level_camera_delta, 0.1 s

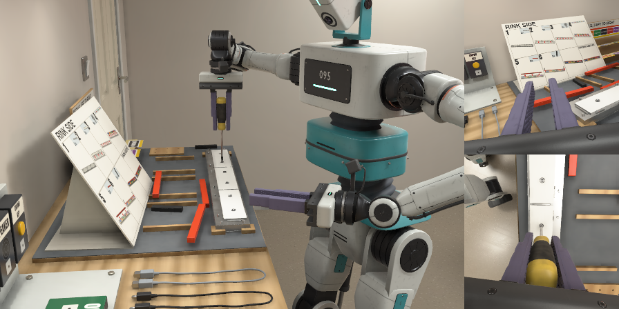R -37 375 1591, -1 100 0, -100 -1 4, 29. L 49 401 1045, -94 0 34, 34 0 94, 24. Base. Camera 531, 0 28 96, 100 1 0

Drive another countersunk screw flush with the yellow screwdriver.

R502499500500448500490 L500500500500500500500 B500500500
